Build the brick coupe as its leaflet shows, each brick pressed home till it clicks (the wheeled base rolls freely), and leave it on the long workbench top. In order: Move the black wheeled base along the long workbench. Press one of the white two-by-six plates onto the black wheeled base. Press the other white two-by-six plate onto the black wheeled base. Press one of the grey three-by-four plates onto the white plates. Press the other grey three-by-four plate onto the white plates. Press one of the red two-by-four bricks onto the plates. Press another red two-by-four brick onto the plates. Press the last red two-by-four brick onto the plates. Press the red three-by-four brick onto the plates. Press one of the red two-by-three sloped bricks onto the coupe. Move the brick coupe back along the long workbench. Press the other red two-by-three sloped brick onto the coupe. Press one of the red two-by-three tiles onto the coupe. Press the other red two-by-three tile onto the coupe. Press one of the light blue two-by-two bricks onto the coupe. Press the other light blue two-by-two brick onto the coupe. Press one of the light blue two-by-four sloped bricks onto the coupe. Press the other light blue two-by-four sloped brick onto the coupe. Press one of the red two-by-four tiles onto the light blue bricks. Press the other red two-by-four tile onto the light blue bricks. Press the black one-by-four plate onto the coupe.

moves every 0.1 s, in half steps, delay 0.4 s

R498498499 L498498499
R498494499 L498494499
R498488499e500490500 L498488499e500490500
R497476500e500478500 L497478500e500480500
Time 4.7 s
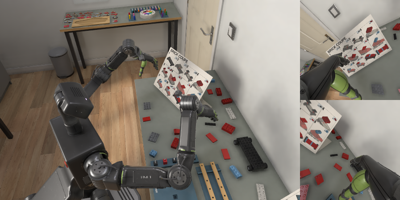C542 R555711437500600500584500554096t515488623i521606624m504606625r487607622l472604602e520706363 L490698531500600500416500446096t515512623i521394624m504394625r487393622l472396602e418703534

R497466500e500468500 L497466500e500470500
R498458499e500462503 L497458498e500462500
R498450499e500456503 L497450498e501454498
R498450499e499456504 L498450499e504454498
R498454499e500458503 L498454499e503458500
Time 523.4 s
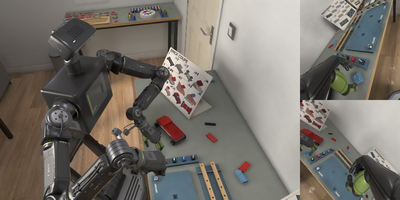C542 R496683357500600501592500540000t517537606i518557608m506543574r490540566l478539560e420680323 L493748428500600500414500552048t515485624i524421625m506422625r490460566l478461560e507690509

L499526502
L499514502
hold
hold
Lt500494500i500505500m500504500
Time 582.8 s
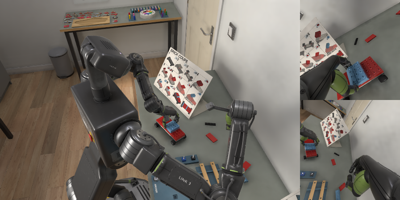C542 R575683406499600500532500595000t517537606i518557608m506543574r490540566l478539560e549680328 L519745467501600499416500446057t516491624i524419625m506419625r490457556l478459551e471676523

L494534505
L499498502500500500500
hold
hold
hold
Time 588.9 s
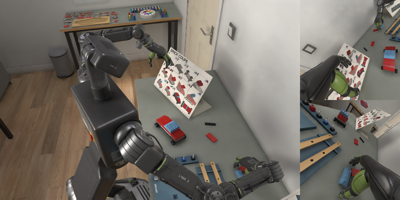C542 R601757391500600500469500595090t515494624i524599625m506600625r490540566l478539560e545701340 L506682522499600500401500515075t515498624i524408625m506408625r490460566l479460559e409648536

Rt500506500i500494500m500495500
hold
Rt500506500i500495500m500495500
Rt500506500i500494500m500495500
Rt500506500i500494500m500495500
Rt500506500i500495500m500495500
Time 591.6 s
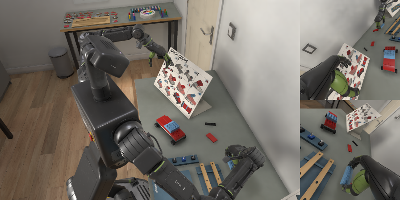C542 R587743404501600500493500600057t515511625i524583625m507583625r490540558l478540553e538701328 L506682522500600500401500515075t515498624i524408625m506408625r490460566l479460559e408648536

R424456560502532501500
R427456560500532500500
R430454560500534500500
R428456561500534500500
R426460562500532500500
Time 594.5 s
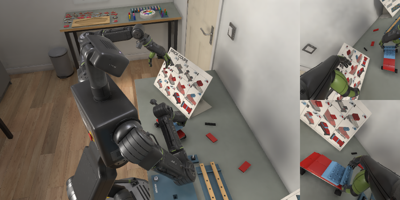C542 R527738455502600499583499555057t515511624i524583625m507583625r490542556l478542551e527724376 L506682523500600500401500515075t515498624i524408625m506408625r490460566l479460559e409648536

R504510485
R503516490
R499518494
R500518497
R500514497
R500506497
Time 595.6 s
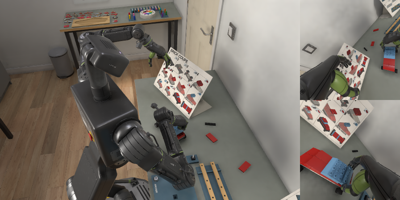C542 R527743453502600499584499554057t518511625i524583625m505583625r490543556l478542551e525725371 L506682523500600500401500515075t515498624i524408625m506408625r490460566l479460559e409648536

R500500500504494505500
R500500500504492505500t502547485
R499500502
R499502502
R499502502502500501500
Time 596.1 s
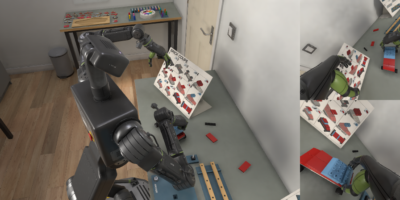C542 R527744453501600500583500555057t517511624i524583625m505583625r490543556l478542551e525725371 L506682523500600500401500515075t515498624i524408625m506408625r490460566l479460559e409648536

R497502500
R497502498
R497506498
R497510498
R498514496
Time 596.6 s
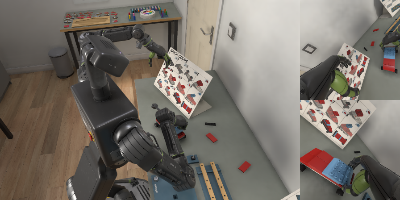C542 R527744454498600502582500558057t515511624i524583625m505583625r490543556l478542551e526725370 L506682523500600500401500515075t515498624i524408625m506408625r490460566l479460559e409648536

R499518494
R499522494e503500492
R499528494
R500532493
R502536491
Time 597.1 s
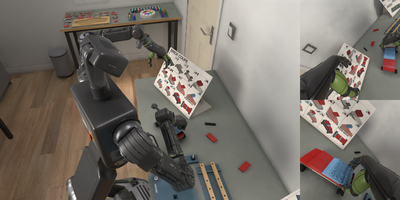C542 R527744455499600503582500558057t515511624i524583625m505583625r490543556l478542551e525725370 L505682523500600500401500515075t515498624i524408625m506408625r490460566l479460559e409648536

R503500500500500500500
R501498498
hold
hold
hold
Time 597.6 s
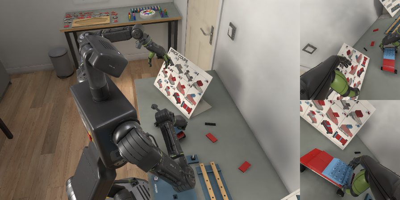C542 R527745455499600503582499558057t515510624i524582625m505582624r490543556l478542551e526725369 L505682522500600500401500515075t515498624i524408625m506408625r490460566l479460559e409648536

hold
hold
R500496497t505548485m500478494
R500490497
R500490497
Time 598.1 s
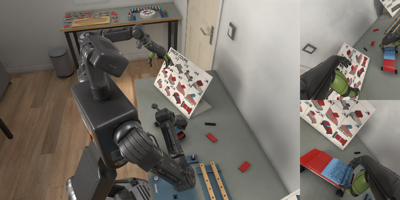C542 R527744455499600504582499558057t515510624i524582625m505582625r490543556l478542551e526725370 L505682523500600500401500515075t515498624i524408625m506408625r490460566l479460559e409648536

hold
hold
hold
hold
R497498498500502500500
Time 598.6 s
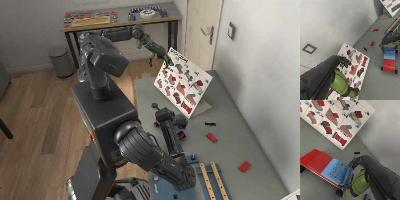C542 R527743455499600503582499558057t515510624i524582625m505582625r490543556l478542551e526725370 L506682523500600500401500515075t515498624i524408625m506408625r490460566l479460559e409648536

R494498498500504500500
R494500498500504500500
R496502499
R497502500
R499502502
R499502502
hold
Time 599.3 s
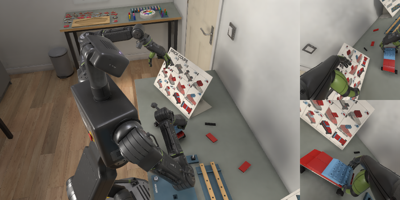C542 R526744455499600503583499556057t515510624i524582625m505582625r490543556l478542551e525725371 L506682523500600500401500515075t515498624i524408625m506408625r490460566l479460559e409648536

R498504499
R498508499
R500510497
R501516496
R501520496
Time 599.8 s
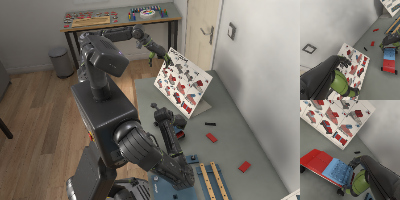C542 R526745456499600503583499556057t515510624i524582625m505582625r490543556l478542551e525725372 L506682523500600500401500515075t515498624i524408625m506408625r490460566l479460559e409648536

R502524494
R502528494
R502530494
R502532494
R502536494
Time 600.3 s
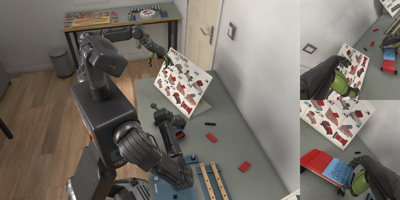C542 R526745457499600504583498556057t515510624i524582625m505582624r490543556l478542551e524726371 L505682522500600500401500515075t515498624i524408625m506408625r490460566l479460559e409648536

R503500500500500500500
hold
hold
hold
hold
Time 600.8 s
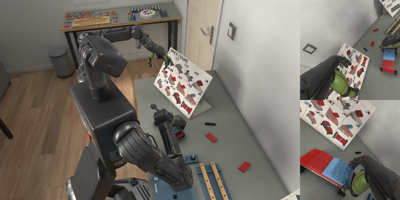C542 R526746457499600505583498556057t515509624i524581625m505581624r490543556l478542551e524726371 L505682522500600500401500515075t515498624i524408625m506408625r490460566l479460559e409648536

hold
R500498497
hold
hold
hold
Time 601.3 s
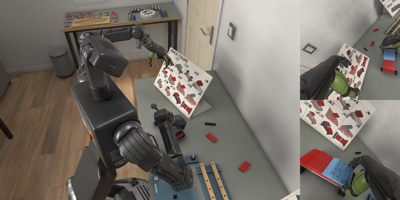C542 R526746457499600505583498556057t515509624i524581625m505581624r490543556l478542551e524726371 L505682523500600500401500515075t515498624i524408625m506408625r490460566l479460559e409648536

hold
hold
hold
hold
Rt504543489i498480497m500482496
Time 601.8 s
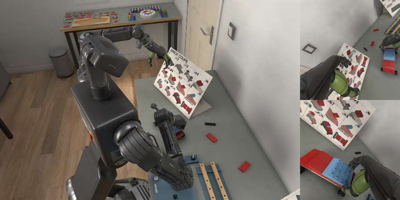C542 R526746457499600505583498556057t515509624i524581625m505581624r490543556l478542551e524726371 L506682523500600500401500515075t515498624i524408625m506408625r490460566l479460559e409648536

Rt501519498i499492499m500492499
R500500497t500499500i500501500m500501500
Rt500497500i500503500m500502500
R501500496t500496500i500504500m500504500
Rt500487499i500513500m500514500r500499502l501498502
Rt500491499i500510500m500512500r500498506l500499503
R498498499t500497500i500504500m500504500r500499505l501498505
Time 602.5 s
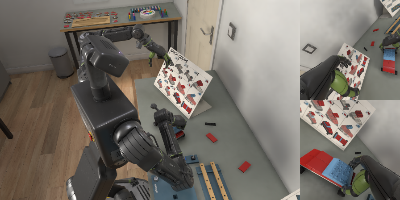C542 R526746457499600505583498556061t515507624i524583625m506583625r490543556l478542551e524726371 L506682523500600500401500515075t515498624i524408625m506408625r490460566l479460559e409648536

Rt500503500
Rt500503501r500500502l500500502
Rm501499500r500500502l500500502
R500488497t500501500r500500502
R500474497t500501500r500500502l500500502
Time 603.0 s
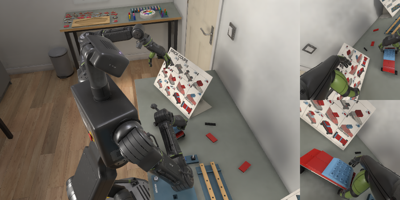C542 R526746457499600505583498556081t515498624i524594625m506594625r490541561l478540555e524726371 L506682523500600500401500515075t515498624i524408625m506408625r490460566l479460559e409648536

R500466497
R500464497r500499501l501500501
R498474499r500499501
hold
Rl500499501
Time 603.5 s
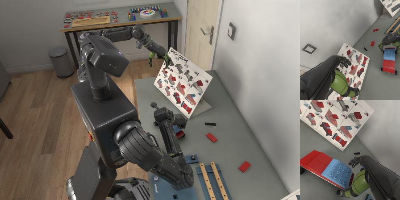C542 R526743457499600505583498556077t515501624i524593625m507593625r490541565l478540558e524726372 L506682523500600500401500515075t515498624i524408625m506408625r490460566l479460559e409648536

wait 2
R500498497t500499500i499501500m499497500
Rt500496500i497505500m498483494
Rt500491500i494509500m498460477
Rt500489499i493510498m500458459
Ri495506498m502474459
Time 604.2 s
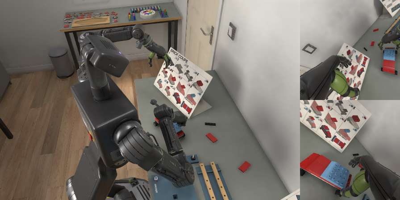C542 R526739457499600505583498556077t515501624i524593625m507593625r490540566l478539560e525725374 L506682523500600500401500515075t515498624i524408625m506408625r490460566l479460559e409648536

Rt500496499m501491475
hold
Rm500499497
Rt500504501i499497500
R515492496t500512501i499488500
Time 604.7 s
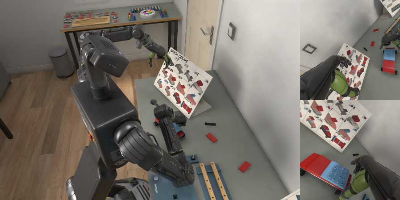C542 R526739457499600505583498556069t515489623i516602625m506545580r490540566l478539560e525725374 L506682523500600500401500515075t515498624i524408625m506408625r490460566l479460559e409648536

R536484495t500513501i500490500
R564492491498502499500t500511498i500494497
R588508489t500510493i500491487
R601520489498502499500t501512485i501489482e534478465
R604524489t501511485i502490486
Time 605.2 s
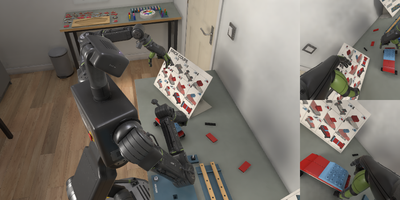C542 R528738457499600505583498556056t515496624i515592627m506543574r490540566l478539560e526725374 L505682523500600500401500515075t515498624i524408625m506408625r490460566l479460559e409648536

R603528490500502497500t501509491i501497496
R602528492t499505498i500496498m500500499l501500499
R597530491500500497500t500500498i500497499m501500500
R591530489498502496500t500501498
R564532491
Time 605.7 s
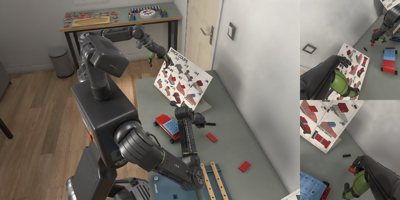C542 R554742455500600503584498555030t516515609i516577608m506543574r490540566l478539560e534719367 L506683523499600500401500515075t515498624i524408625m506408625r490460566l479460559e409648536

R533532493t500504499i500495499
R511522496t501512497i502488496m500500497r500500498l500501498
Rt501501500i500501500m499500500r500500501l500500501
Rr500500501l500500501
hold
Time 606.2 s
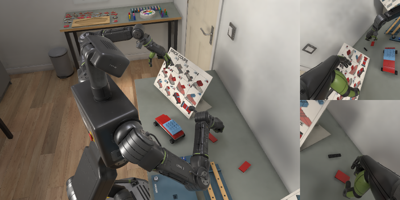C542 R577751453502600501584498554024t516519606i516573607m507543574r490540566l479539559e538716365 L506683523500600500401500515075t515498624i524408625m506408625r490460566l479460559e409648536

hold
hold
R499514502
R498530503
R496540502
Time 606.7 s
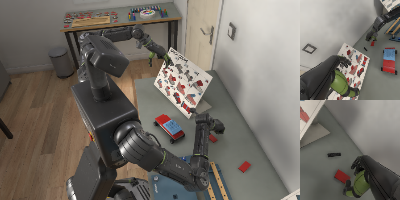C542 R578753453502600501584497554022t517521606i517573607m506543574r490540566l479539560e537716364 L505682523500600500401500515075t515498624i524408625m506408625r490460566l479460559e408648536

R498540499e493506500
R500532497
R501524496501500498500
R500512497
hold
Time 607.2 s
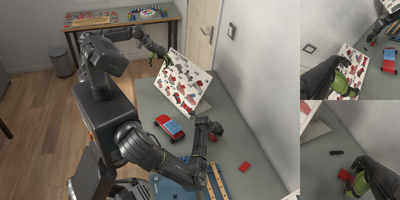C542 R577760454502600501584497554022t517521606i517573607m506543574r490540566l479539560e535718365 L506682523500600500401500515075t515498624i524408625m506408625r490460566l479460559e409648536

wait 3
Rt500505500i500496500
hold
Ri500496500
Rt500502500i500496500
Ri500496500
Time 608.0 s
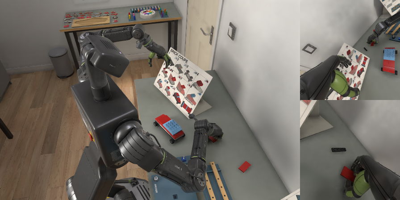C542 R577765453503600502584497554022t517521606i517573607m506543574r490540566l479539560e534719365 L506682523500600500401500515075t515498624i524408625m506408625r490460566l479460559e409648536

Rt500499500i500500501
Rt500500499i500498499m500500499r500500499l500500499
Rt500504499i501495498m501500497r500500497l500500497
Rt500502499i501497498
Rt501504499i501495499m500500497r500500497l501501497
Rt501505498i501494498m500500497r500500497
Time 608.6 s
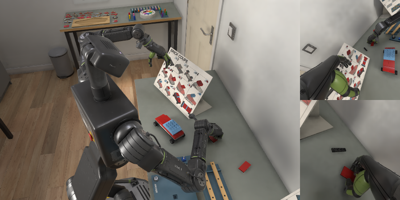C542 R577764453503600502584497554015t517525606i517568608m506543574r490540566l479539560e534719365 L506682523500600500401500515075t515498624i524408625m506408625r490460566l479460559e409648536

Rt500506498m500500497l501501498
Ri501492497m500500497r500501497l500500498
hold
Rt500508498i501491497m500500497r500501497l500501498
R498488499
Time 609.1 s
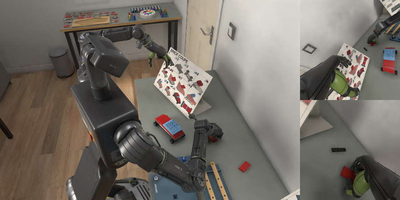C542 R577764453503600502584497554015t517525606i518568608m506543569r490540561l479540555e534719365 L506682523500600500401500515075t515498624i524408625m506408625r490460566l479460559e409648536

R493466500
R479444501m500501498r500501498l500501498
R458432506
R440426510
R428424516
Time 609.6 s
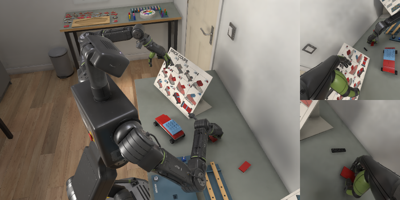C542 R577763454503600502584497554015t517525607i517567608m506543565r490541558l479541553e535719365 L506683523500600500401500515075t515498624i524408625m506408625r490460566l479460559e409648536

R425426516e506494532
R426428514499498502500
R425430513
R422434511
R419436511
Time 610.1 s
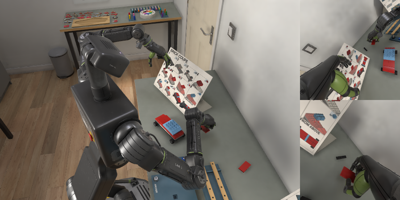C542 R563744457503600502584496554015t517525607i517567608m506544563r490542556l478542551e535718367 L505682523500600500401500515075t515498624i524408625m506408625r490460566l479460559e408648536

R414438515e502482564
R414464518e513470555
R414508518e517472538
R433548512e506490515
R462570504e490514490
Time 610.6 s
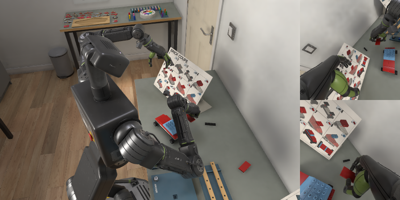C542 R542726461503600502584497554015t517525607i517567608m506544563r490542556l478542551e535717379 L506682523499600500401500515075t515498624i524408625m506408625r490460566l479460559e409648536

R484572498e485524476
R494558495e487518478
R498538496e492512484
hold
hold
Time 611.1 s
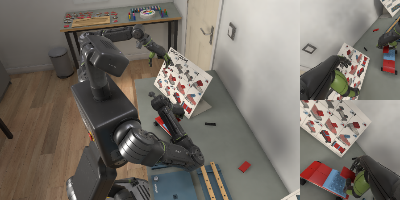C542 R525735464503600501584497554015t517525607i517567608m506544563r490542556l478542551e536714386 L506683523499600500401500515075t515498624i524408625m506408625r490460566l479460559e409648536

hold
hold
R500498497
hold
hold
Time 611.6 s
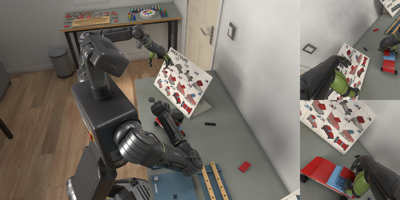C542 R524741464502600502584497554015t517525607i517567608m506544563r490542556l478542551e534716383 L506683523500600500401500515075t515498624i524408625m506408625r490460566l479460559e409648536

R502504501500498500500
R505508504500496500500
R503506502
hold
hold
R500498497t500509496m500501499r499501500
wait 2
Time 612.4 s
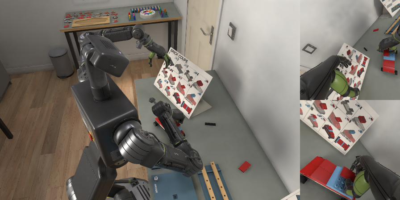C542 R525743465502600501583497556015t517525607i517567608m506544563r490542556l478542551e534716382 L506682523500600500401500515075t515498624i524408625m506408625r490460566l479460559e409648536

hold
R498500499
hold
R497500500
hold
R500500497
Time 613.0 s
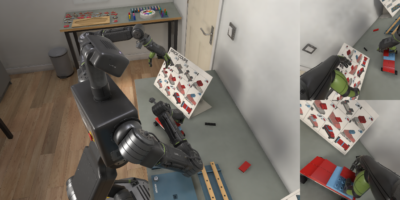C542 R525743465502600502583497556016t517525607i517567608m506545562r489543556l478542551e534716382 L506682523500600500401500515075t515498624i524408625m506408625r490460566l479460559e409648536

R500504497
R500508497
R500506497
R500498497
hold
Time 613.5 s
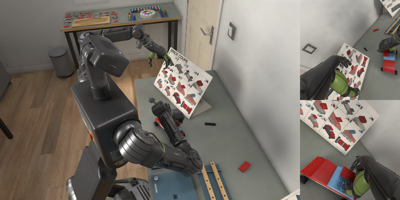C542 R525744465502600502583497556016t517525607i517567608m506545562r489543556l478542551e534717383 L506682523500600500401500515075t515498624i524408625m506408625r490460566l479460559e409648536

hold
hold
hold
hold
Rt501505498i501495498
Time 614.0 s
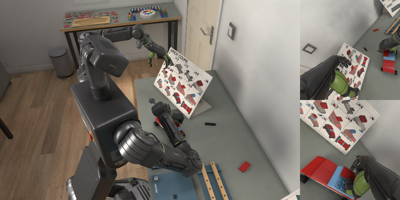C542 R525744465502600501583497556016t517526607i517568608m506545562r489543556l478542551e534717382 L506682523500600500401500515075t515498624i524408625m506408625r490460566l479460559e409648536

R501496498t500501500i500499500
Rt500498500i500502500
Rt500497500i500503500
hold
Rt500499500m500499503r500499502l500499501
R498494496m500499506r500499504l501497503
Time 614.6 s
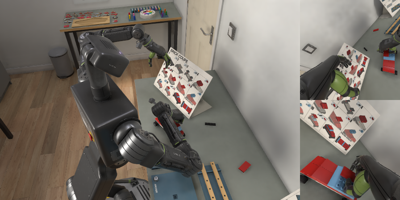C542 R525744465502600502583497556016t517526607i517568608m506545562r489543556l478542551e534717382 L506682523500600500401500515075t515498624i524408625m506408625r490460566l479460559e409648536

R498490496t500501500i500500499l500499504
R500490497m500500506r500499506l500499503
Rm500500506l500501504
R500496497r500499505
Rr500500502
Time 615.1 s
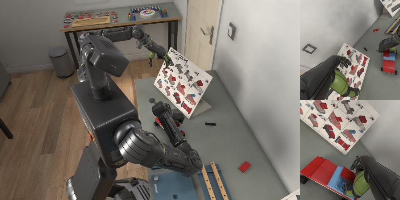C542 R525744465502600502583497556019t517523607i517570609m506544566r490542558l478540552e534717383 L506682523500600500401500515075t515498624i524408625m506408625r490460566l479460559e409648536

Rr500500502l500500501
Rt500505500i500495500m500499501l501498502
hold
Rt501504500i501495500l501499501
Ri501495500
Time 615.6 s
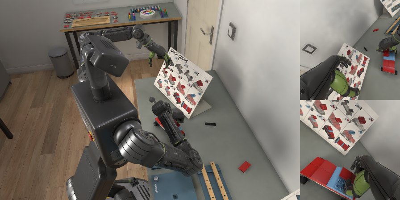C542 R525742465502600502583497556018t517524607i517570608m506544573r490540565l478541558e534716383 L506682523500600500401500515075t515498624i524408625m506408625r490460566l479460559e409648536

Rt500501500
Rt500502500
Rt500503500
Rt500502499i500497499m500500499r500500499
Ri499500500m500501500
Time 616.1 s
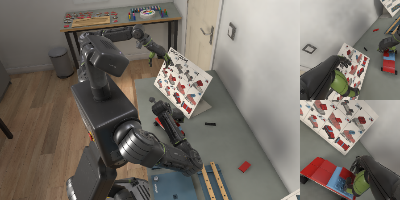C542 R525742465502600502583497556009t518529607i518563608m506543574r490540566l479539559e534716383 L506682523500600500401500515075t515498624i524408625m506408625r490460566l479460559e409648536

Rt500503499i500497499m500500499
R500498497500500503500t500501500i500501500m500500501
R502500494499500504500
R502504491498500503500
R500506493
R501508496
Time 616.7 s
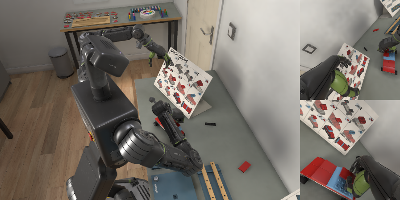C542 R525742465502600502583497556004t517533606i518560607m506543574r490540566l479539559e534716383 L506682523500600500401500515075t515498624i524408625m506408625r490460566l479460559e409648536

R500508497
R500510497
R500514497t500499501i499500501
R501518496
R501522496i499501502
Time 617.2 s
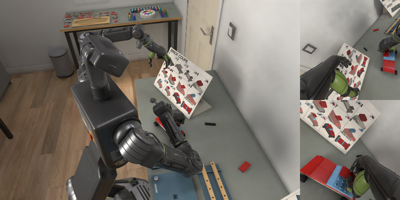C542 R525744464500600501583499556004t517533606i518561607m506543575r490540566l479539559e534717382 L506682523500600500401500515075t515498624i524408625m506408625r490460566l479460559e409648536

R502526494i499502503
R502528494t500498503
R502530494t501498503
R500536493i499503504
R503500500500500500500t501497504i499504504
